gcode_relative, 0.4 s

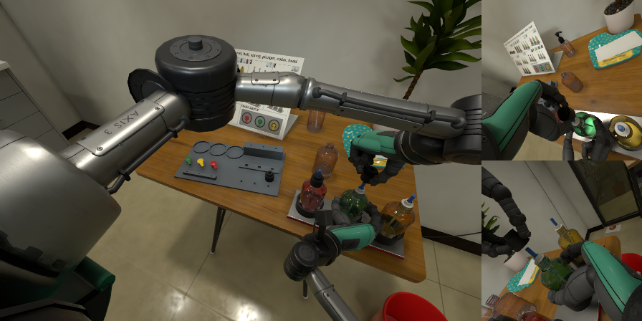R 506 -57 837, 96 11 -26, 11 -99 0, 54, tips 15 9 124, 24 78 125, 7 79 125, -10 42 56, -22 42 51. L 514 -53 947, 1 1 -100, -80 -60 -1, 21, tips 15 -26 124, 24 -64 126, 6 -60 125, -10 -42 56, -22 -42 51. Base. Head 27 39. Camera 128 38 1303, 61 35 -71, 45 -89 -5

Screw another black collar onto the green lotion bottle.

T1 G91 G1 X0.0 Y0.0 Z0.0 A0.0 B0.0 C0.0 S39.7
T2 G91 G1 X-3.5 Y0.5 Z-3.7 A0.5 B0.3 C0.1 S6.5
